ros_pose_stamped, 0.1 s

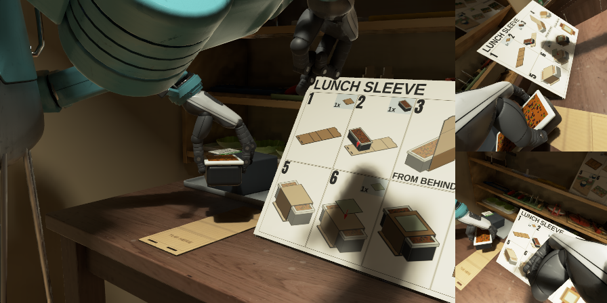R 477 -15 265, -29 26 -92, 81 57 -10, 0, tips 21 44 80, 17 47 124, 6 44 74. L 420 241 109, 0 0 -100, -99 11 0, 56, tips 15 -14 124, 22 -84 125, 4 -85 125. Base. Camera 236 -647 310, 21 96 -19, 98 -22 -1
right_pose: {position: {x: 0.4774, y: -0.0145, z: 0.2647}, orientation: {x: -0.460, y: -0.865, z: -0.046, w: 0.194}}
right_gripper: {position: 0.0000}
right_thumb: {thumb_x: 0.0208, thumb_y: 0.0440, thumb_z: 0.0802}
right_index: {index_x: 0.0174, index_y: 0.0465, index_z: 0.1239}
right_middle: {middle_x: 0.0060, middle_y: 0.0435, middle_z: 0.0745}
left_pose: {position: {x: 0.4196, y: 0.2406, z: 0.1086}, orientation: {x: 0.667, y: -0.745, z: 0.001, w: 0.001}}
left_gripper: {position: 0.0558}
left_thumb: {thumb_x: 0.0153, thumb_y: -0.0137, thumb_z: 0.1244}
left_index: {index_x: 0.0217, index_y: -0.0840, index_z: 0.1251}
left_middle: {middle_x: 0.0042, middle_y: -0.0849, middle_z: 0.1254}
base: {forward: 0.0000, left: 0.0000, turn_left: 0.000}

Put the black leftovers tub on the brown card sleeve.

right_pose: {position: {x: 0.4559, y: -0.0050, z: 0.2293}, orientation: {x: -0.387, y: -0.889, z: -0.057, w: 0.239}}
right_thumb: {thumb_x: 0.0208, thumb_y: 0.0439, thumb_z: 0.0800}
right_index: {index_x: 0.0170, index_y: 0.0463, index_z: 0.1238}
right_middle: {middle_x: 0.0057, middle_y: 0.0437, middle_z: 0.0749}
left_pose: {position: {x: 0.4049, y: 0.2189, z: 0.1037}, orientation: {x: 0.752, y: -0.659, z: 0.000, w: -0.001}}
left_gripper: {position: 0.0408}
left_thumb: {thumb_x: 0.0183, thumb_y: -0.0508, thumb_z: 0.1143}
left_index: {index_x: 0.0208, index_y: -0.0577, index_z: 0.1202}
left_middle: {middle_x: 0.0042, middle_y: -0.0686, middle_z: 0.1218}
base: {forward: -0.0002, left: 0.0000, turn_left: 0.000}
